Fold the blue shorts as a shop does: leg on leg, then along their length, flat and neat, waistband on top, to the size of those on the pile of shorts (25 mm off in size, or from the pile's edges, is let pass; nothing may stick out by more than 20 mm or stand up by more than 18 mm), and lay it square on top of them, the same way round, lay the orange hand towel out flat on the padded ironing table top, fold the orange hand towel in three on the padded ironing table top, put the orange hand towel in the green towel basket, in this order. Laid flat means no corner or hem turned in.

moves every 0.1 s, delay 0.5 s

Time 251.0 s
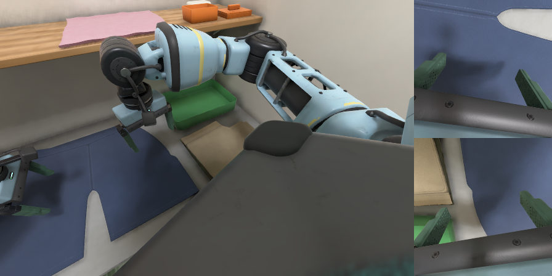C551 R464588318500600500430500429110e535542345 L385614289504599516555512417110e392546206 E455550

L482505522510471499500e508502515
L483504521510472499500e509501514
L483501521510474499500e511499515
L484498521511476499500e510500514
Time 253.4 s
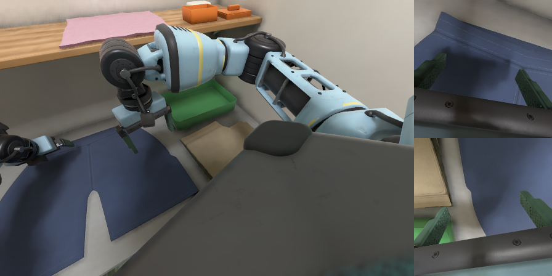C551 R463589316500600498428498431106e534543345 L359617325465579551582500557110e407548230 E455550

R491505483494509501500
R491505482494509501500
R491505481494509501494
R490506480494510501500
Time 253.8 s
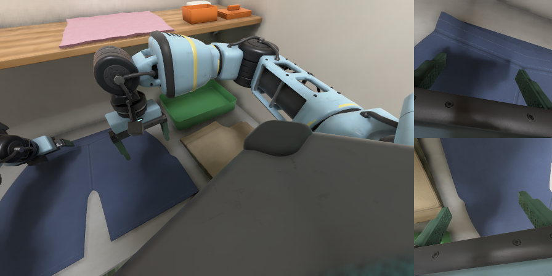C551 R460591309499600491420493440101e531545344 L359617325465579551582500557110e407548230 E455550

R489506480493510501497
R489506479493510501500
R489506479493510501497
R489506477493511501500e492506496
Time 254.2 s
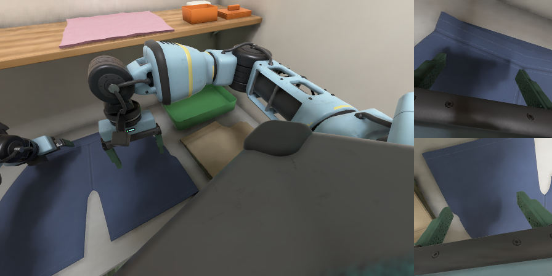C551 R456593301495598482413487452095e528548343 L359617325465579551582500557110e407548230 E455550

R488506477493512501496
R488507477492511501500
R488507477492511501497
R487506477492512501500
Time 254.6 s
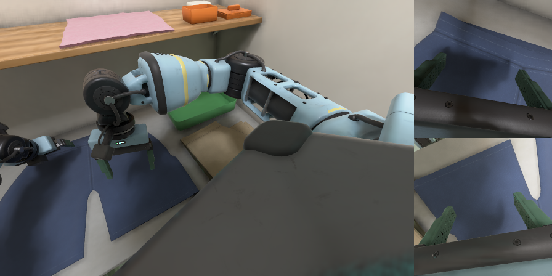C551 R451596292491596473407482468089e524552341 L359617325465579551582500557110e407548230 E455550

R487506476492512501496
R487506476492512501500
R487506476492512501496
R487507476492512501500
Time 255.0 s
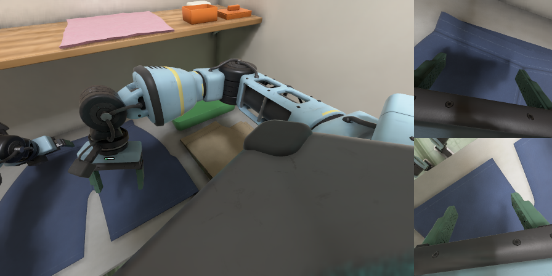C551 R446599282484592465403479487082e521556339 L359617325465579551582500557110e407549230 E455550

R487507476492512501497
R487506477492512502500
R487506477493512502496e493509493
R487506477493512501500
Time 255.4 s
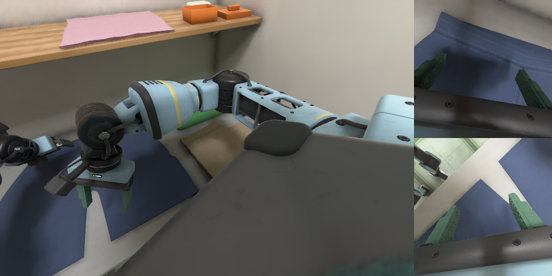C551 R440602271476587457403478508074e517562336 L359617325465579551582500557110e407549230 E455550

R487505477492512501497
R487506478492511501500
R488506479493511501497
R488506479493512501500
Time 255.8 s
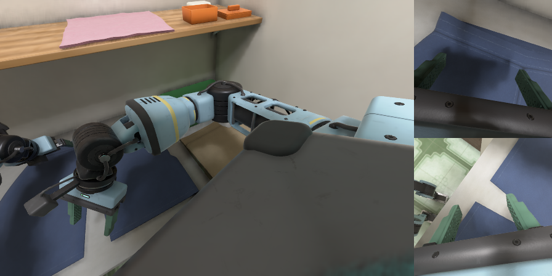C551 R435605261466581453407478529067e514567333 L359617325465579551582500557110e407549230 E455550

R488505479493511501497
R489505481493510501500
R489505482493510501497
R489505482494510501500
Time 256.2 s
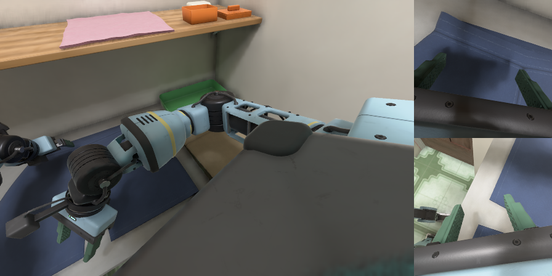C551 R429607251457576450414482547061e510573328 L359617325465579551582500557110e407549230 E455550

R489505482494510501497
R490504483494509501500
R491504484494509501500
R491504485495508501500
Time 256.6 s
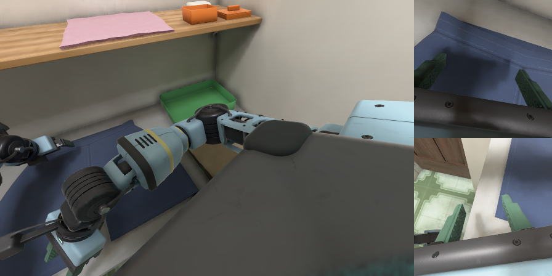C551 R424610242448570450423487562055e507580322 L359617325465579551582500557110e407549230 E455550

R491504486495508501496e496512485
R492504487495508501500
R493504487496507501500
R493503489496506500500
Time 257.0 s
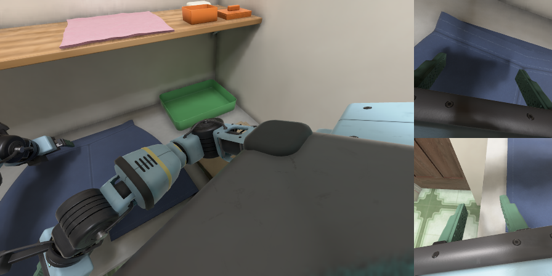C551 R420612234441565452433492573052e505587315 L359617325465579551582500557110e407549230 E455550

R494502490496505500500
R497501494498503501500
R499500498499502501497
R500500500500501500497
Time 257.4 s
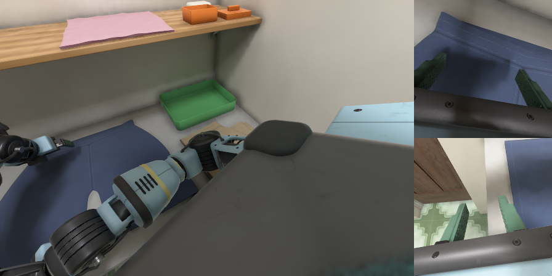C551 R416614228435561455441497581048e504593308 L359617325465579551582500557110e407549230 E455550

hold
hold
hold
B501502499
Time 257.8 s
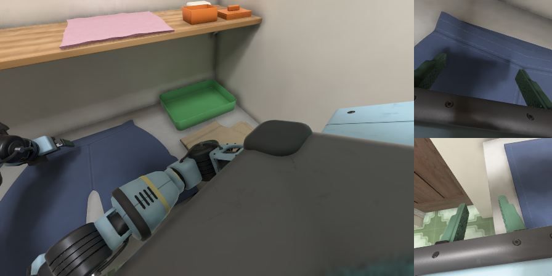C551 R414614226432559456446500584045e504596304 L359617325465579551582500557110e407549230 E455550

B504506497
B507513494
B511520491
R498501500 B515525489
B518529487
B519532485
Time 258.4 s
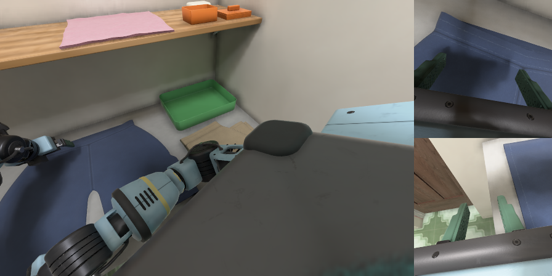C551 R414614225432559456446500584045e503596304 L359617325465579551582500557110e406549230 E455550

B519533485
B519532485
B518530486
B516527487
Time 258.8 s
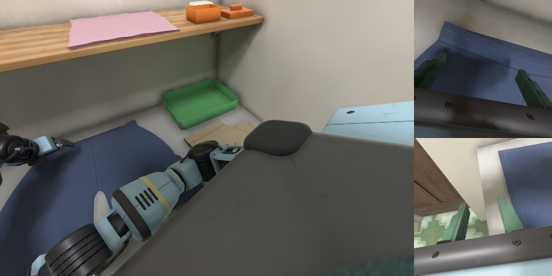C550 R414614226432559456446500584045e502596304 L359617325465579551582500557110e405549231 E455550

B513523490
B510517492
B506511495
hold
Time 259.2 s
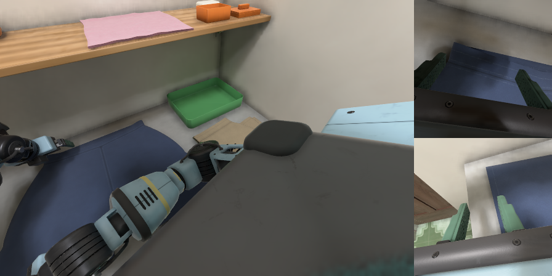C550 R414614226432559456446500584045e502596304 L359617325465579551582500557110e405549231 E455550

hold
hold
hold
hold
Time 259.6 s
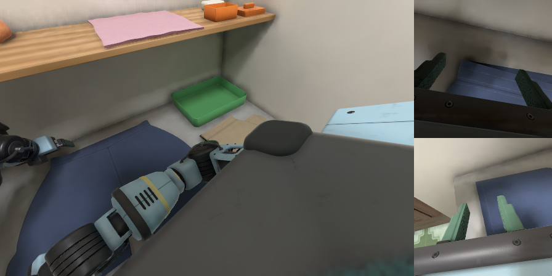C550 R415614226432559456446500584045e504596304 L360617325465579551582500557110e407549231 E455550

hold
hold
hold
E509499
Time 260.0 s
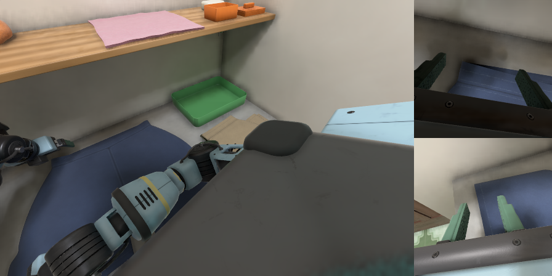C551 R414614226432559456446500584045e503596304 L359617325465579551582500557110e407549230 E455550

E532494
E565488
E596482
E615478
E618477
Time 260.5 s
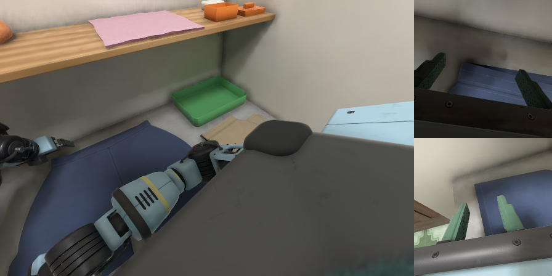C551 R414614226432559456446500584045e504596304 L359617325465579551582500557110e407549230 E455550

E601480
E570487
hold
hold
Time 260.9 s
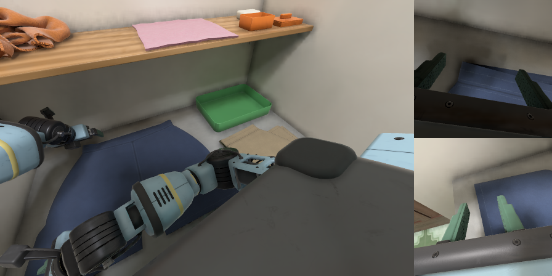C547 R417615251422559478472500596045e525597301 L393618362481579558595500531110e412550257 E472547

hold
hold
hold
hold
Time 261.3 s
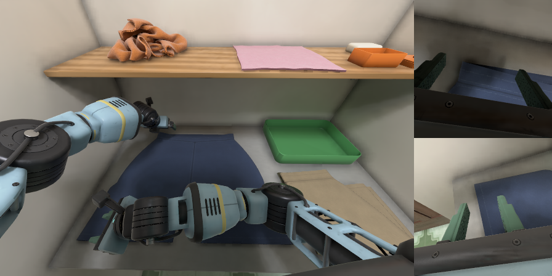C543 R434617283420559511514500599045e553599285 L457620395506579561599500490110e432552292 E495542

L500500500500500500495
R497502501 L500501500
R493504502 L499503500500500500492
R490505503 L499504500
R489505503 L499504499500500500491
R489506503 L499504499
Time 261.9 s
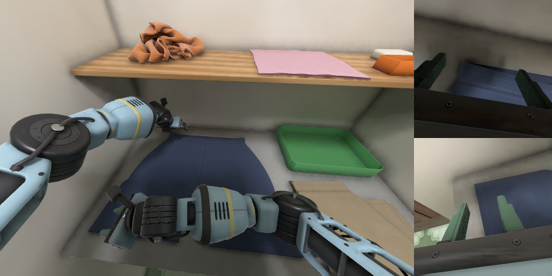C543 R436617285420559514517500599045e555599284 L462620396508579561599500487110e434552294 E497542

R488507504 L499505500500500500490
R486507504 L499506500
R486508505 L499506499500500500490
R486508504 L498506499
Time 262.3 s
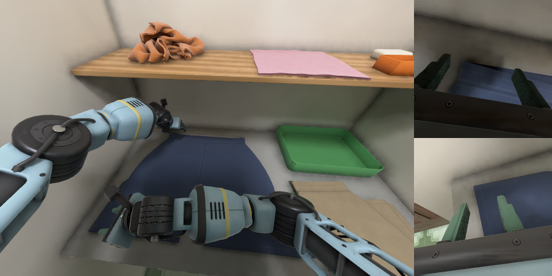C543 R433619287420559513517500599045e552599283 L462622396508579561599500487090e434553294 E497542

R487508504 L498506500500500500491
R487507504 L499505500
R487507504 L499505500500500500493
R488507504 L499505499
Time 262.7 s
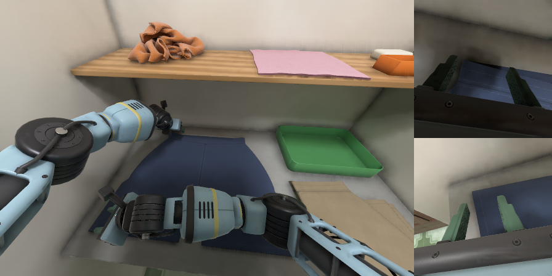C543 R427622288420559513517500599045e546599282 L462624396508579561599500487071e434554294 E497542

R489506503 L499504499500500500494
R491505503 L499504500
R492504503 L499504500
hold
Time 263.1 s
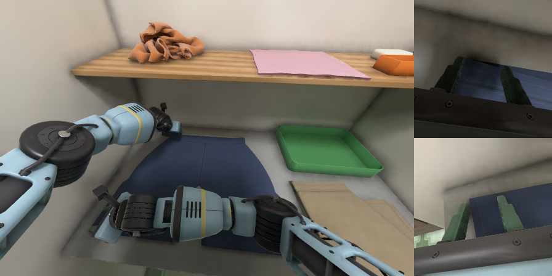C543 R421626290420559513517500599045e541598280 L461626396508579561599500487053e434556294 E497542

hold
hold
L500501500
L500504500
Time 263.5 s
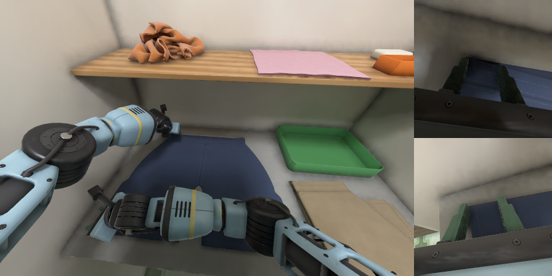C543 R416628291420559513517500599045e536598279 L461628395508579561599500487046e434557293 E497542

L500506500
L500506500
L501506500
L501507500
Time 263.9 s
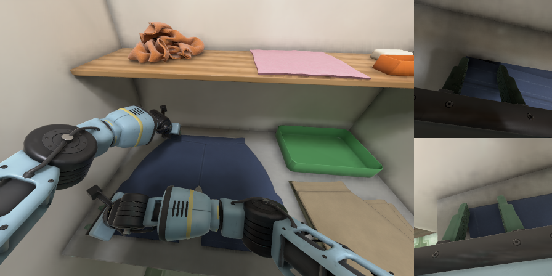C543 R416629292420559513517500599045e536597278 L460629395508579561599500487046e434557293 E497542

L500506500
L500506499
hold
hold
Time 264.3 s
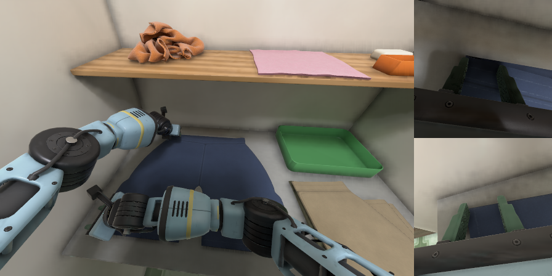C543 R416629292420559513517500599045e536597278 L460631395508579561599500487046e435560293 E497542

L500505500
hold
hold
L500504499
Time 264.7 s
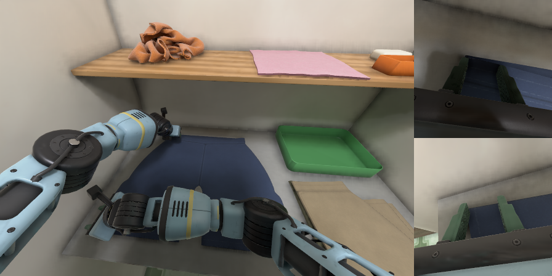C543 R416629292420559514517500599045e536598279 L460631396508579561599500487046e435560293 E497542

hold
hold
L501504499500500500493
L502504500
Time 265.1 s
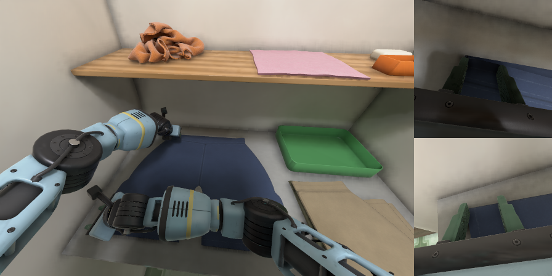C543 R416629292420559514517500599045e536598279 L460631396508579561599500487046e435560294 E497542

L503504499499500500490
L503504499
L503504499499500500490
L504504498500500500490
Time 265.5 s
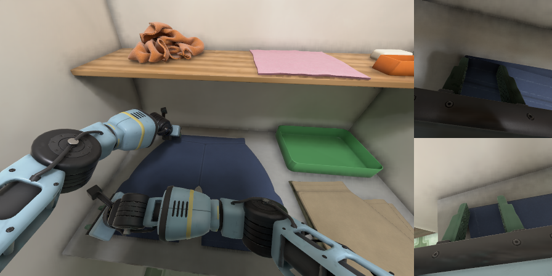C543 R416629292420559513517500599045e536597279 L460631396508578562599500487045e435560293 E497542

L503505499500500501496
L503505499499500500500
L503504499499500500493
L504505499
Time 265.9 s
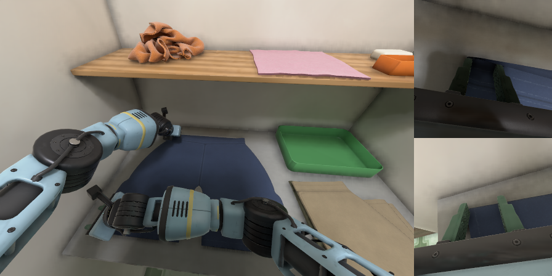C543 R416629292420559514517500599045e536597279 L462631396508579561599500487026e436560293 E497542

L503505499499500500494
L504504498
L504505498499500500496
L504505499
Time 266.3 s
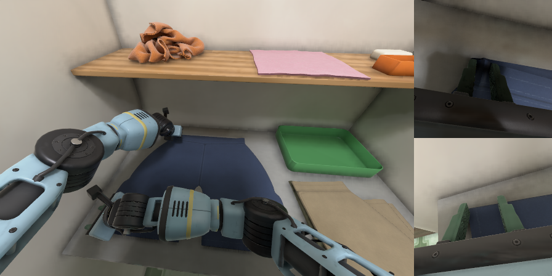C543 R416629292420559514517500599045e536598279 L463631396508578562599500487016e437560294 E497542

L504505499
L505504499
L505505499
hold
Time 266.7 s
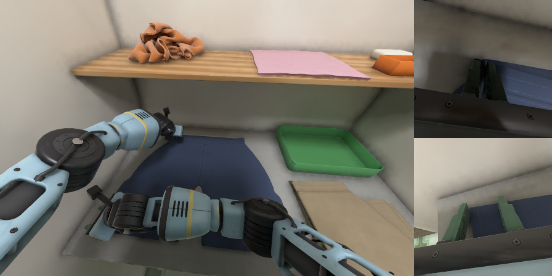C543 R416629292420559514517500599045e536597279 L464631395507579561599500487006e437560294 E497542

hold
hold
L503504498
hold
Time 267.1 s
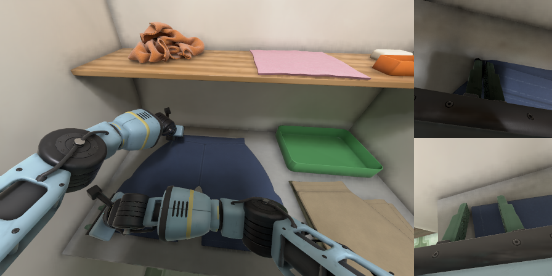C543 R416629292420559514517500599045e536597279 L464631395507579561599501488006e438560294 E497542

L502505499
hold
hold
hold
R500502500
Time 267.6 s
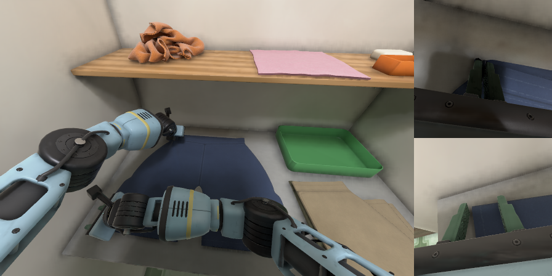C543 R416629292420559513517500599045e536597279 L465631395507579561599501488006e438560294 E497542

R500505500
R500506501
R500507501
R500507500
R500507501
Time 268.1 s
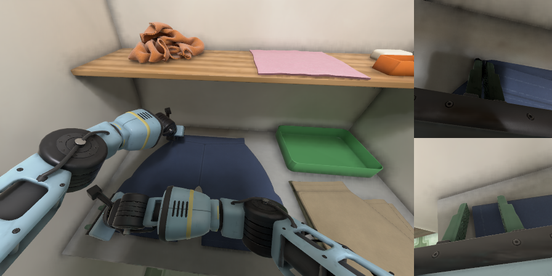C543 R416629292420559514517500599045e536598279 L465631395507579561599500488006e438560294 E497542

R500506501
R500506500
hold
hold
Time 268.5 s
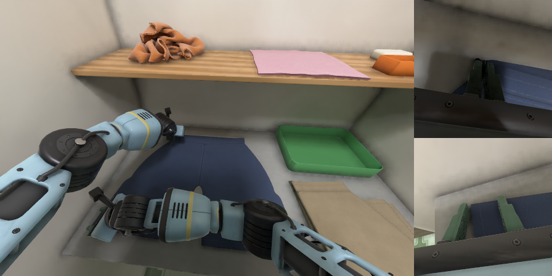C543 R416632292420559513517500599045e536599278 L465631395507579561599500488006e438560294 E497542

R500505501
hold
hold
hold
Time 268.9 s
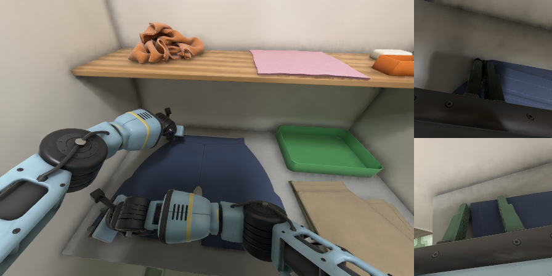C543 R416632292420558514517499599045e536599277 L465631395507579561599501488006e438560294 E497542

R500504501499500499494
R500504502
R500504503499499499490
R501504503
R501505503499500499496
R501504504
R501504503499500499494
R500505504
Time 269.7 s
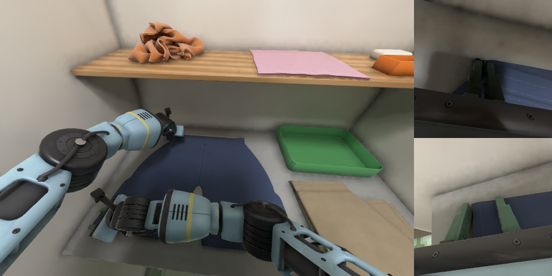C543 R416632292420558514517499599034e536599278 L465631395507579561599501488006e438560294 E497542

R500504503500500499494
R501504504
R500504503499500500494
R500504504
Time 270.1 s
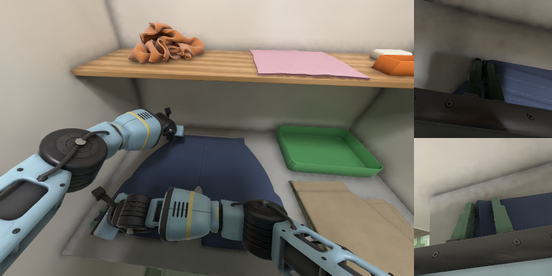C543 R416632294420558514516500599023e536598278 L465631395507579561599501488006e438560294 E497542

R501504504500500499495
R501504505
R501505505
R501505505
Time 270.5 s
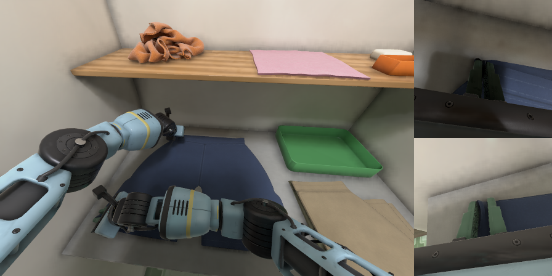C543 R416632295420558514516499599012e536598279 L465631395507579561599501488006e438560294 E497542

R501505505
hold
hold
hold
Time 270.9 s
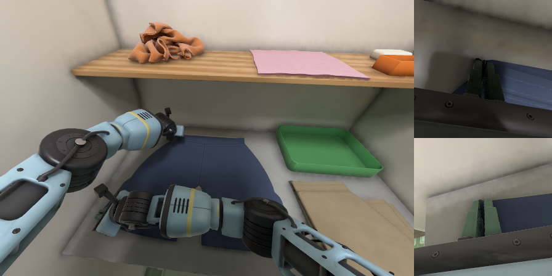C543 R416632296420558513516500599007e536598279 L465631395507579561599501488006e438560294 E497542

hold
hold
hold
hold
